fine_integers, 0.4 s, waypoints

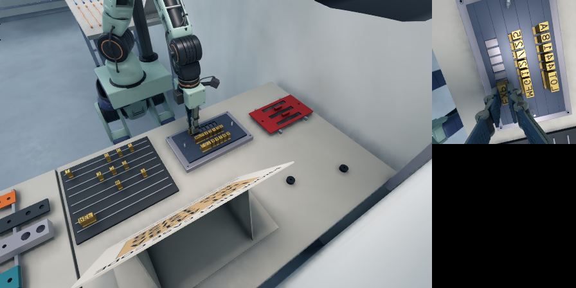R 400 104 51, 0 0 -100, 100 0 0, 14. Base. Camera 920 -140 618, -54 36 -76, 54 84 1
39991,10432,5079,22160,22202,-18,1357,0,0,0

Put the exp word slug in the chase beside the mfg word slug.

40007,10447,4558,22155,22200,9,2774,0,0,0
